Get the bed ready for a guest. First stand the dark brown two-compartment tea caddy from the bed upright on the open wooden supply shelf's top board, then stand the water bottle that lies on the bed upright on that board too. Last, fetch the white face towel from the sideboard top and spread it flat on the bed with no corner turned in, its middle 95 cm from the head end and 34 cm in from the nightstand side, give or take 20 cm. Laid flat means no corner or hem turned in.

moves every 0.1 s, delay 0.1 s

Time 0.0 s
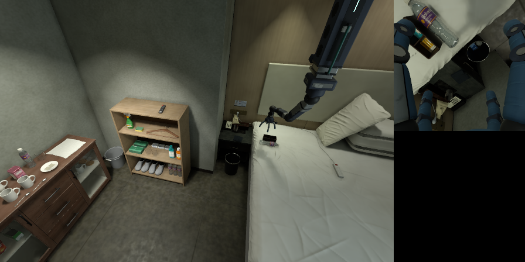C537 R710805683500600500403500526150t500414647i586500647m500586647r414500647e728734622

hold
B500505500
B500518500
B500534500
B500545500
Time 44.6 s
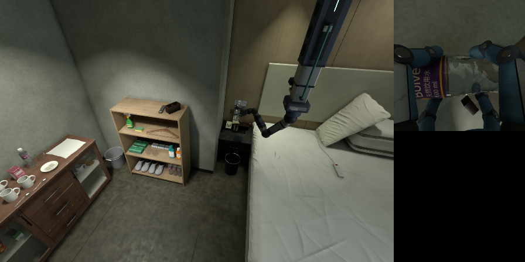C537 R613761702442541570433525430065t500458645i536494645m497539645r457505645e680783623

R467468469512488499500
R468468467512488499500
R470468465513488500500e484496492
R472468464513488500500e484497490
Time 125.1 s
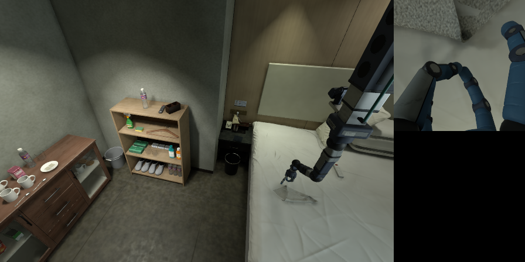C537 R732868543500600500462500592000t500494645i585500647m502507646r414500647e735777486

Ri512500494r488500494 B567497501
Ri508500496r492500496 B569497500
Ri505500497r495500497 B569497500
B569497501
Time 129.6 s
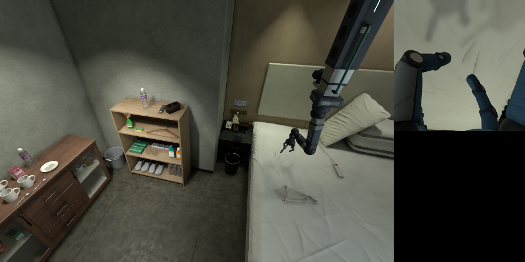C537 R750833613500600500450500586040t500472646i614500629m500528647r386500629e754773545

B467501500
B459501500
B452502500
B446502500
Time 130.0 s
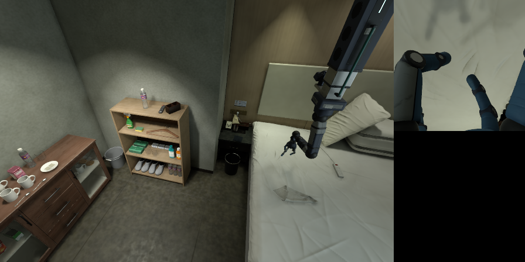C537 R747833597500600500450500586040t500472646i614500629m500528647r386500629e751773528

B442502500
B438502500
B434502501
B432502501
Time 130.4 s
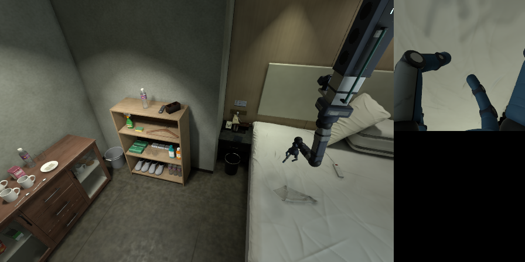C537 R741833572500600500450500586040t500472646i614500629m500528647r386500629e745773501

B431502500
B431502500
B432503500
B434503500
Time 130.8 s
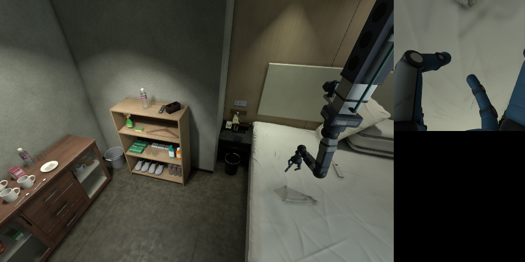C537 R735833541500600500449500586040t500472646i614500629m500528647r386500629e739773471

B438502500
B442501500
B447502500
B453502500
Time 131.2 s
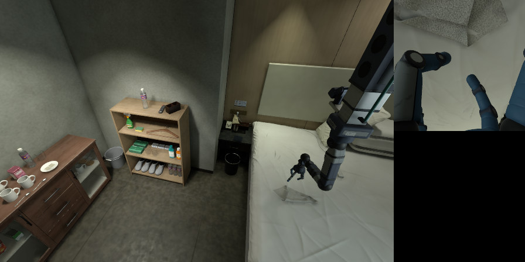C537 R730833515500600500449500586040t500472646i614500629m500528647r386500629e734773446

B460501500
B468501500
B476501500
B484501500
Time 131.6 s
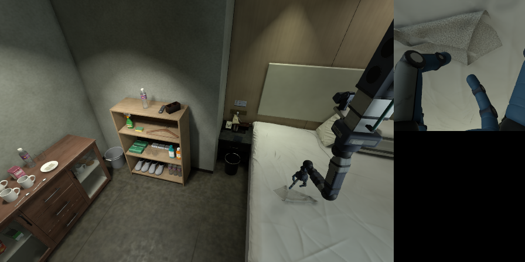C537 R726833499500600500449500586040t500472646i614500629m500528647r386500629e730773431

B492500500
hold
hold
hold
